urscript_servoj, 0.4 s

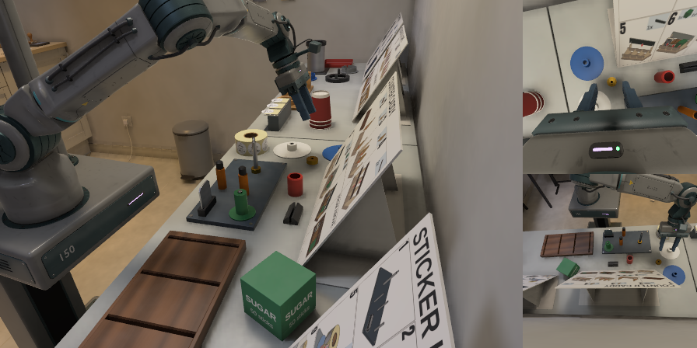R joints -19 58 67 83 -79 76 -84, 487 483 910, 41 0 -91, 1 -100 0, 46. Torso joints 450. Camera 745 -404 1235, -37 80 -48, 92 38 -6
servoj([-0.3286, 1.0197, 1.1618, 1.4413, -1.3830, 1.3228, -1.4691])
rq_move(149)
set_torso([0.450])

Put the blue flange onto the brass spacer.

servoj([-0.4238, 1.1872, 1.1503, 1.1279, -1.4869, 1.2030, -1.8865])
